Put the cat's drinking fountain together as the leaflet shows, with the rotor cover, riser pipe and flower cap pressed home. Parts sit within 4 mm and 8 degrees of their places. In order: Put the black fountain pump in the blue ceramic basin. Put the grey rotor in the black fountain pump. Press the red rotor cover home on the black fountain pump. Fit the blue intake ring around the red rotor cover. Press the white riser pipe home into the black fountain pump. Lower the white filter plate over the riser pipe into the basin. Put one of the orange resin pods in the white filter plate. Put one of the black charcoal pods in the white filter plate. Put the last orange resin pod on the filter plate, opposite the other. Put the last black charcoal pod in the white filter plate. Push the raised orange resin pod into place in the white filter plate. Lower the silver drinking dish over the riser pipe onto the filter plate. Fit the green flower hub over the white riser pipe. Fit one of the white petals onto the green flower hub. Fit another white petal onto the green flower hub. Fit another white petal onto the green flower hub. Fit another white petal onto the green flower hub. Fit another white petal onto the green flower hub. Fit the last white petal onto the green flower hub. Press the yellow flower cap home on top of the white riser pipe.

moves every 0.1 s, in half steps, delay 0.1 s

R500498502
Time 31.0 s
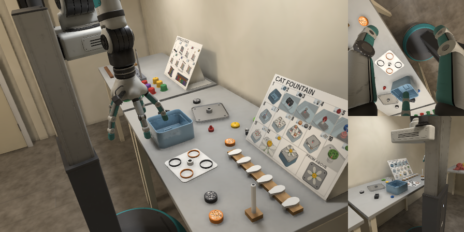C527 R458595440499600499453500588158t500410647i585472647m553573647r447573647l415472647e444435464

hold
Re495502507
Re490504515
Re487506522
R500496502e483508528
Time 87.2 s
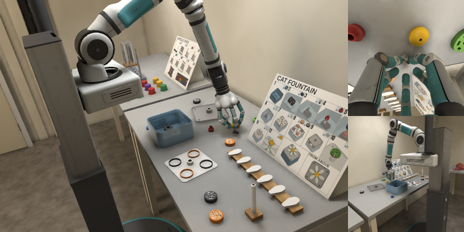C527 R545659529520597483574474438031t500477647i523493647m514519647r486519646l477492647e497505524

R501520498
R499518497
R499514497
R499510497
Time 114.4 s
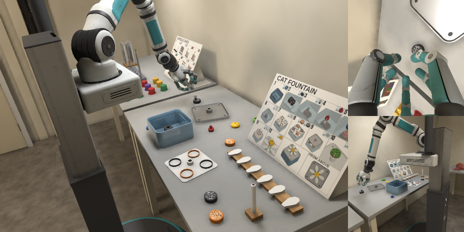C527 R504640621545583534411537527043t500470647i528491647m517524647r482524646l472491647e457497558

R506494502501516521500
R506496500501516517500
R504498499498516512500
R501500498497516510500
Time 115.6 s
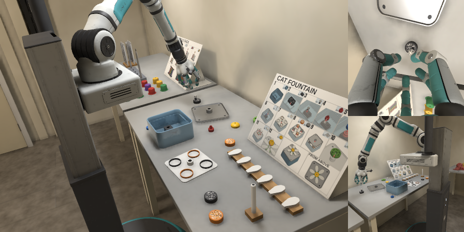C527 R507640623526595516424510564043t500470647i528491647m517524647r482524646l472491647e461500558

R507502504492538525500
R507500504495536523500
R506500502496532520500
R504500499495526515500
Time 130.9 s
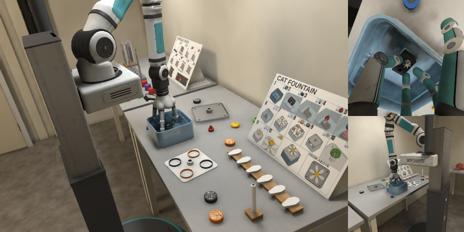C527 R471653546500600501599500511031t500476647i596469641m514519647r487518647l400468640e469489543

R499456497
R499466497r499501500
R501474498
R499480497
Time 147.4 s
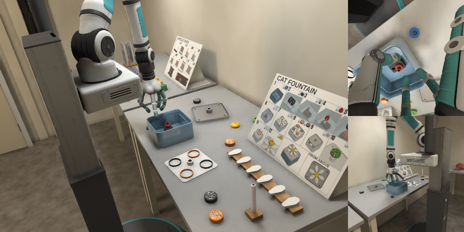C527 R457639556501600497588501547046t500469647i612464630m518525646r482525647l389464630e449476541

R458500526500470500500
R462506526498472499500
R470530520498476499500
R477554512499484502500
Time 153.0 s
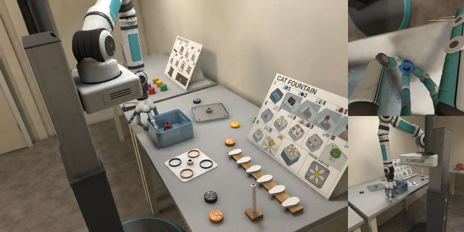C527 R445666564503600494569502572029t500478647i613464629m513518647r487518647l389464631e443502565

Rt500506497i499500501m497496498r503496498l500500499
Rt500510495i495501504m495493496r505493496l503501503
Rt500511494i492502507m494492495r506492495l506502505
Rr506491495l506502505
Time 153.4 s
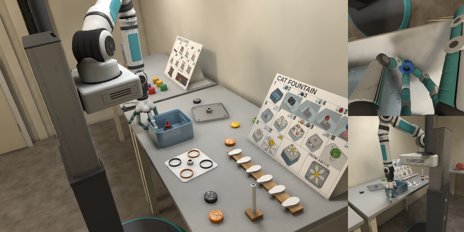C527 R445666564503600494569502572026t500480646i608465633m513518646r488517646l393465634e443502565

Rt500510495i494502505l506502504
Ri494502505l505502504
Rl504501503
R499498496l505501503
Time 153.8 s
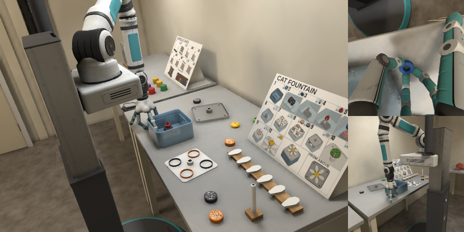C527 R445666564503600494569502572025t500480646i601467639m513517646r488517646l399467639e443502565

R497494495l501500501
R497488497
R499484497r507492495l501501501
R499480496l501500501
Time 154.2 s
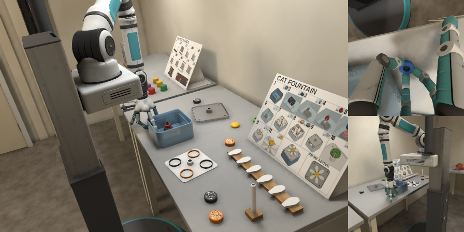C527 R445664564502600495569502572025t500480646i599467640m513517646r488517646l400468640e443499564

R499478496l501500500
R499478496500500500500
R499480496
R499484497
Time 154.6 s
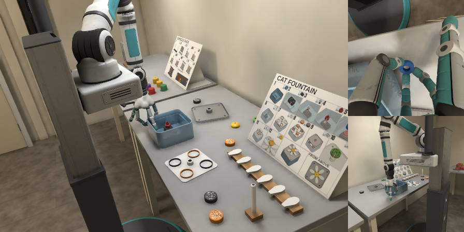C527 R445659564502600496569501572025t500480646i599467640m513517646r488517646l405469643e442495561

R501486498
R501486498e494488492
R501488498
R497492495e495496490
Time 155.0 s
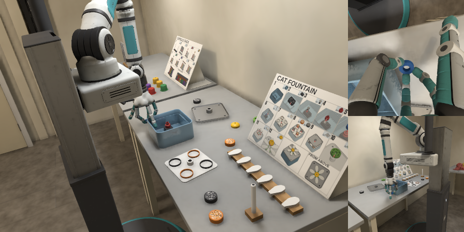C527 R445657564502600496569501572025t500480646i599467640m513517646r488517646l406469644e442493561

hold
hold
R499486497
hold
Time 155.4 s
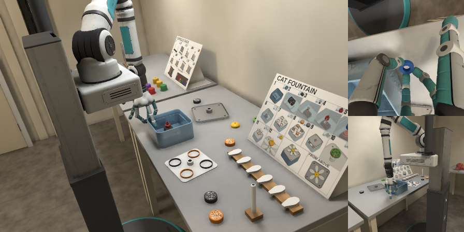C527 R445656564502600495570502572025t500480646i599467640m513517646r488517646l406469644e442492559

hold
hold
R499490497m493493496l494498496
R499480497500502500500
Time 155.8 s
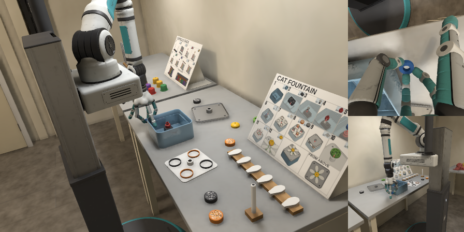C527 R445655564502600495569502572025t500480646i599467640m513517646r488517646l406469644e442491559

R499478496
R501472496497504501500
R501458498497506501500
R501446498499508504500
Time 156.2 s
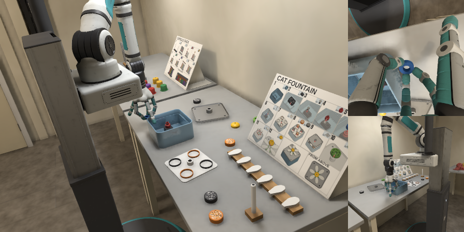C527 R445650564503600495571501570025t500480646i599467640m513518646r488517646l403468642e441486554

R507442492499512504500
R518446483499520502500
R528466478500524500500
R535486476500526500500
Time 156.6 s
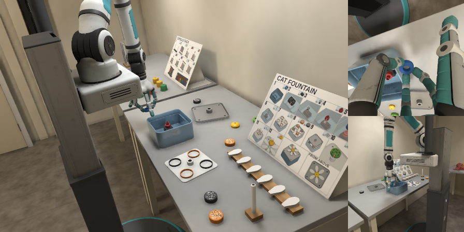C527 R448640562501600495579503561025t500480646i599467640m513518646r488517646l403468642e441478546

R538496472500528500500
R538498472500528500500
R538496472500526500500
R538496472500526500500
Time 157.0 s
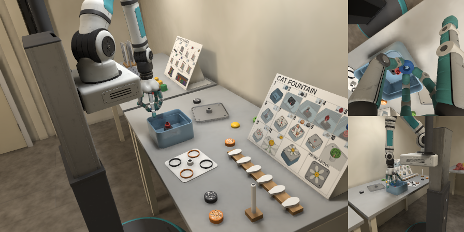C527 R457639556499600495591503542025t500480646i599467640m513518646r488517646l403468642e449476541

R538498472500526500500
R538498472500528500500
R538498472501528498500
R538500472501526498500
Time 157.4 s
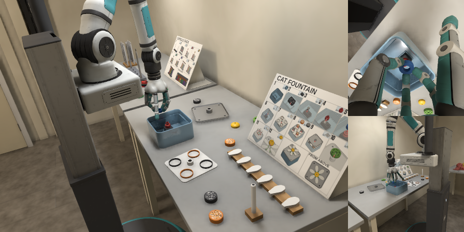C527 R465639551498600495597503525025t500481646i599467640m513518646r488517646l403468642e455476538

R531514476500522500500
R520532483500514500500
R509538492
R503532497500502500500
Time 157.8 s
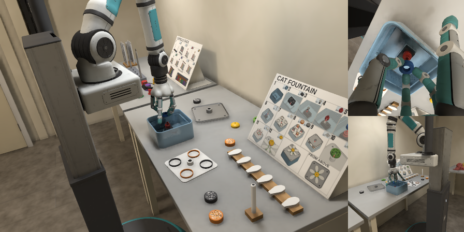C527 R470643547497600496599503511025t500481646i599467640m513518646r488517646l403468642e462479537

R501524498
R499520497
R499512497501500498500
hold
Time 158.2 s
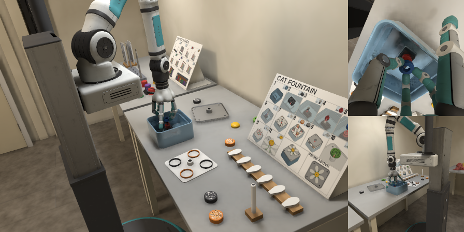C527 R471649547497600496599503510025t500481646i599467640m513518646r488517646l403468642e466485541

hold
hold
hold
R499500497
R499504496
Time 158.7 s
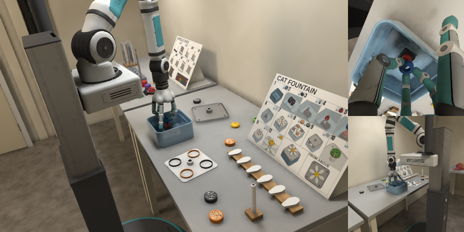C527 R471649547498600496599503510025t500481646i599467640m513518646r488517646l403468642e466485542

R500506494
R502508494
R501508496
hold
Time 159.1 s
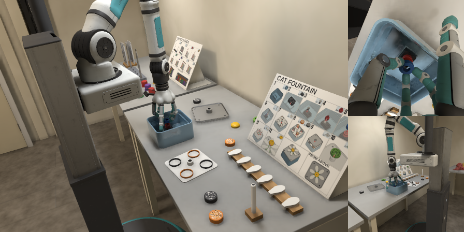C527 R471651546498600496599503510025t500481646i599467640m513518646r488517646l403468642e468487543

R499502497
hold
Rt500509496m492493495
hold
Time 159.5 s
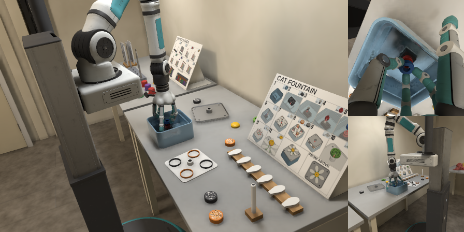C527 R471652546497600496599503510025t500481646i599467640m513518646r488517646l402468642e468488543

hold
R499502497
R499504497
R499506497
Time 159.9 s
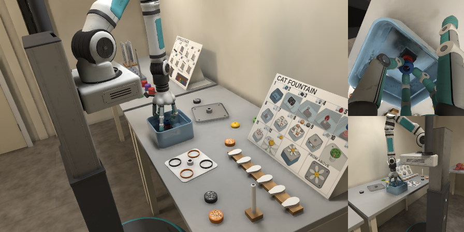C527 R471652546497600496599503510025t500480646i599467640m512518646r488517646l402468642e468488543

R499508497
R501508498
R501506498
R499506497
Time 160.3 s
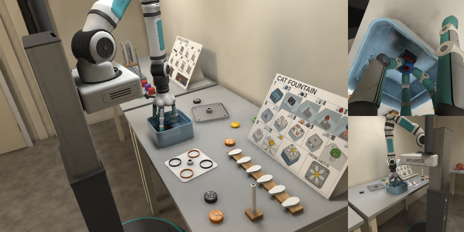C527 R471654546497600496599503510025t500480646i599467640m512517646r487517646l402468641e469490544

R499504497
R499502497
Rm494493496r508493496
hold
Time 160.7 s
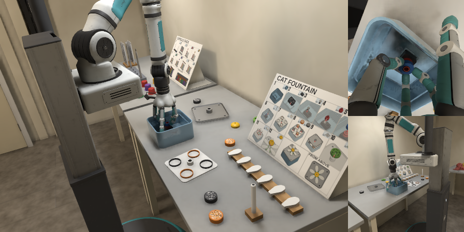C527 R471654546497600496599503510025t500480646i599467640m512517646r487516646l402468641e469490545

hold
R499502497500500500500t500496499m502502500r498502500
hold
Rt500496499m501503500
Rt500496500m501503500r498502500
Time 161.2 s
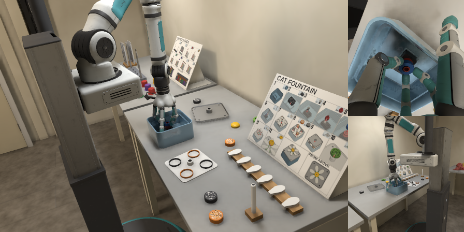C527 R471655546497600495599504510029t500477646i599467640m513519646r486518646l402468641e469490545

Rt500495500i501500500m501503500r498503500
Rt500494501m502502500
R501498498t500493501m502502500r499503500
Rt500494501m503502500r499503500
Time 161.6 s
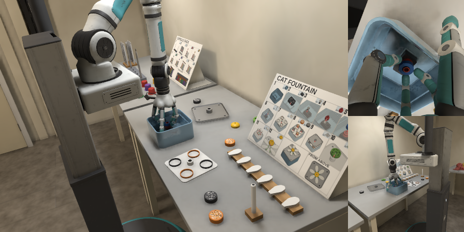C527 R471655546497600495599504510037t500472646i599468640m515522646r484520646l402468641e469491545

Rm503503500
R499498497t500498500m503503501r498503500
Rm503504501r498503500
Rm503504501r498503500
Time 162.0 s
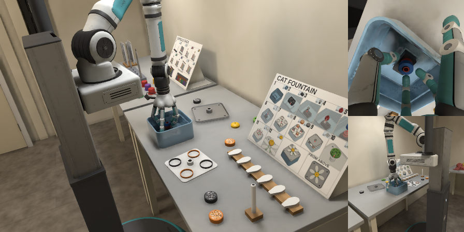C527 R471655546497600495599504510047t500466647i600467640m518525646r483524646l402468641e469490545

R499496497r497503500
R499486497r498503500
R499474497
R501458498
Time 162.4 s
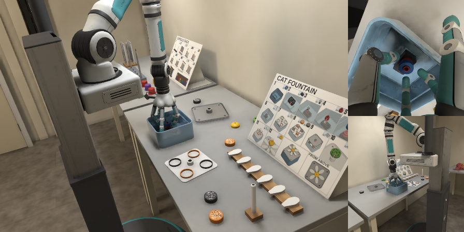C527 R471654546497600495599503510052t500466646i600467640m520528647r480527646l402468641e469489544

R501446498
R499450497
R499460497
R499468497
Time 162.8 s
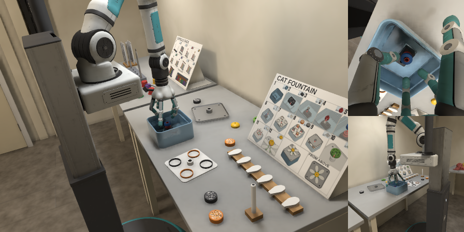C527 R471644546497600496599503510053t500465646i600467640m521528647r480528646l402468641e464480537

R500476500
R501486498
hold
hold
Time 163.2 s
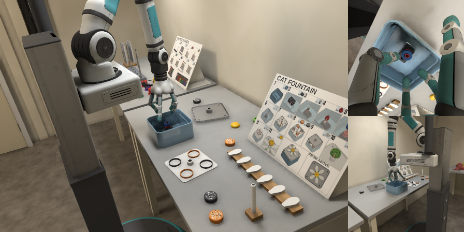C527 R471639546497600496599503510053t500465646i600467640m521528647r480528646l402468641e461476534

hold
R499496497
R499484497e499486502
R499468497e501468503
R499454497e498456499
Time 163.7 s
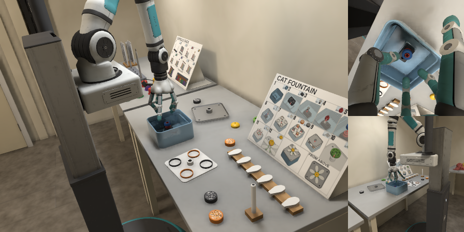C527 R471636546497600495599503510053t500465646i600467640m521528647r480528646l402468641e460473533

R499446497e492450491
R499450497e496454494
R499456497e500458500
R501458498e501460503
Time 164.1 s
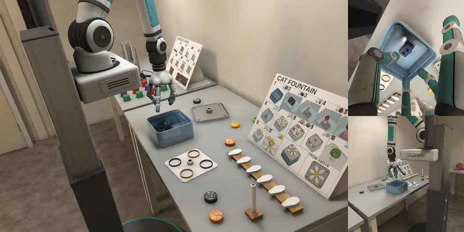C527 R471626546497600495599504510053t500465646i600467640m521528647r480528646l402468641e459462532

R501456498e500458500
R499458497e501460503
R499462497e503462505
R499470497e507470511
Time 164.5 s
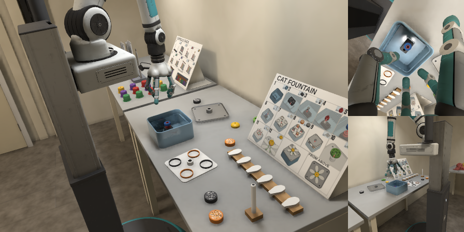C527 R471617547497600495599504510053t500465646i600467640m521528647r480528646l402468641e459455532

R499484496
hold
hold
hold
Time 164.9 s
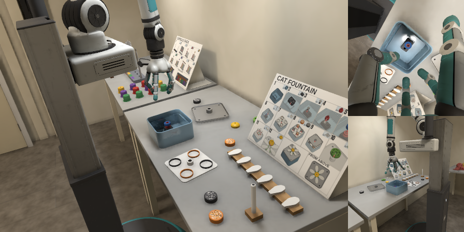C527 R471614546497600495599504510053t500465646i600467640m521528647r480528646l402468641e461451534

hold
R516498482t500501500i510497492m499499500l488496491
R536500465503498499500i513496489r500499500l485495488
R557502447503496499500t500505498i509497493m497496498r502497499l489497490
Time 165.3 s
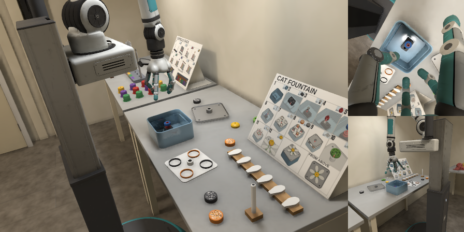C527 R472614545497600495599503511053t500466646i602467638m520528647r480528646l400467640e461451533

R571504435503494497500t500500501i506498495m500499500r499500500l492498493
R576504426503494497500t500503499i501500499m498497499r502498499l497499497
R570502420503494499500t500499501i501500499m500501501r500500501l496499496
R565504416503494499500
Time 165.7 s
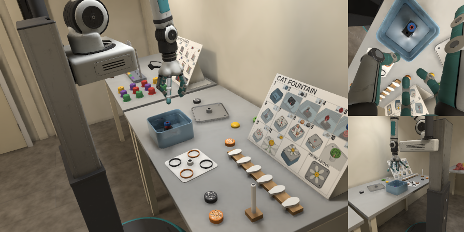C527 R488615530498600498599502515048t500469646i611464630m519525646r481526646l389464631e475452519

R564504413501494496500
R561504410
R555502408501496498500
R551504407501494498500
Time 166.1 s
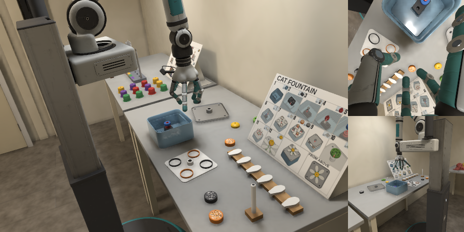C527 R502616512499600500598501518049t500468647i612464630m519526647r481527647l387464629e483454504

R548506404500494500500
R545506401498494499500
R543504400499494497500
R539506399498494499500
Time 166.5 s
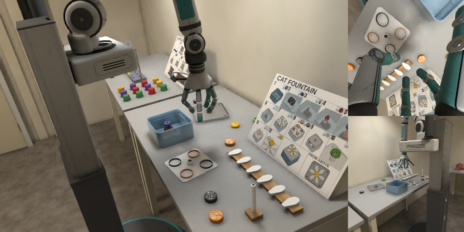C527 R511618494500600500597500522049t500468647i612464630m519526647r481527647l387464629e487456492

R539506399498494499500
R538506401498494499500
R536506402498496499500
R532508401498496499500
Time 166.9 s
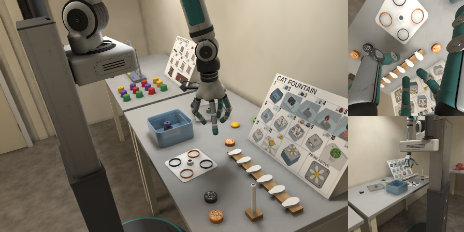C527 R521619469500600500596500527049t500468647i612464630m519526647r481526647l387464629e489461475

R530508400
R528510400498498499500
R526512399500498500500
R524514399500498500500
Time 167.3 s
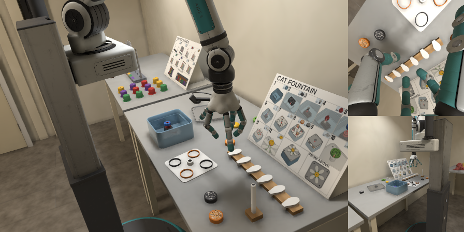C527 R528622447500600500596500529049t500468647i612464630m519526647r481526647l387464629e490467462

R524514399498498499500
R522514400
R519516403
R514514416
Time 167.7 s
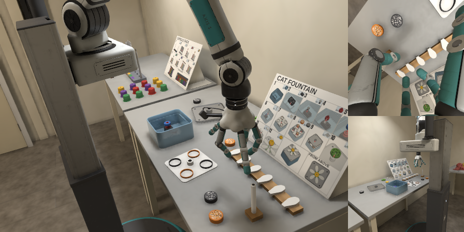C527 R533625428500600501595500531049t500468647i612464630m519526647r481526647l387464629e490473453

R511510434
R507508452
R505506466
R504502482
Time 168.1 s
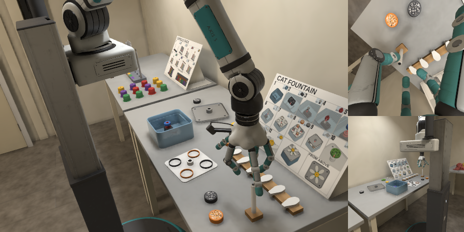C527 R536628412500600500595500531049t500468647i612464630m519526647r481526647l387464629e490480445

hold
hold
hold
hold
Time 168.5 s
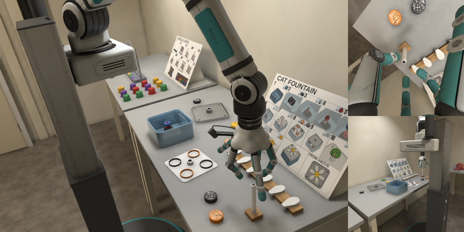C527 R536629410500600500595500530049t500468647i612464630m519526647r481526647l387464629e490482444

hold
R497496503
R496496505
hold
hold
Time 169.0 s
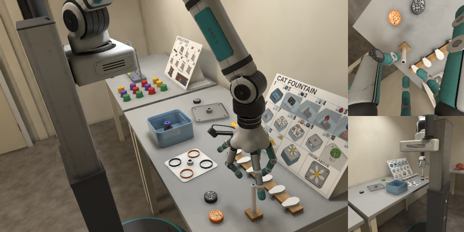C527 R536628410500600500595500530049t500468647i612464630m519526647r481526647l387464629e490481444

hold
R501506498t500503500m498497500r502497500
R502516494t500505500m497495500r503496500
R502526492t500505500r503496500
R505532491t500505500m497495500r503495500
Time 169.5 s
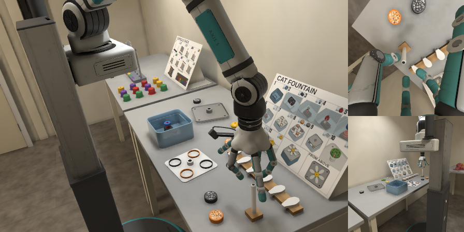C527 R537630410500600500595500530044t500470647i612464630m517524647r482525647l387464629e491483443

R504534493t500503499m498497499r502497499l501500501
R502534494t500506497i497501503m496495497r504495497l504501503
R499530497t500501500i500500499m499499500r501499500l500499500
R499522497t500503499i499500501m498497499r502497499l501500501
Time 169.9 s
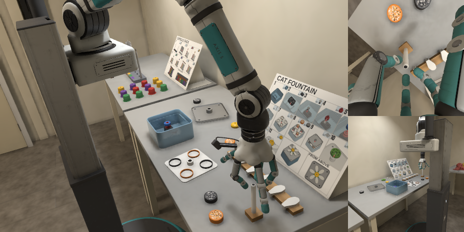C527 R538639408500600500595500530030t500477645i611464631m513519645r486519645l389464631e493491441

R498516499t500506498i496501503m497496498r503496498l504501503
R499512502t500499501i502499499m501501501r500501501l499500499
hold
R497500501r498503502
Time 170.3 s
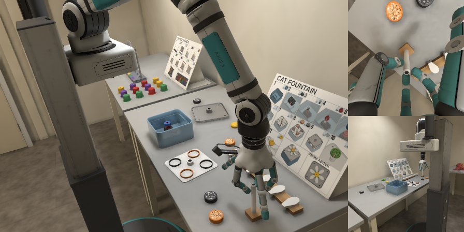C527 R538642407500600500595500530025t500480644i609464632m512516645r488517645l391464632e494494440

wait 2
Rt500501500m499499500r501498500
Rt500505500m497496500r503496500
Rr503496500
Rt500505500m497496500r503496500
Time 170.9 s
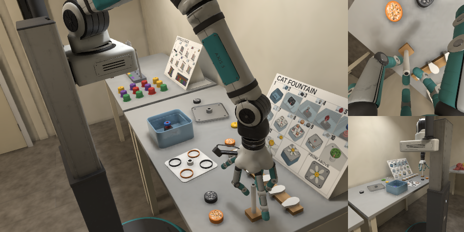C527 R538643407500600500595500530027t500479647i612463629m513517647r488517647l387463629e494494440

Rt500505500m497495500r503496500
Rt500505500m497496500r503496500
Rt500505500m497495500r503495500
Rt500505500m496495500r503495500
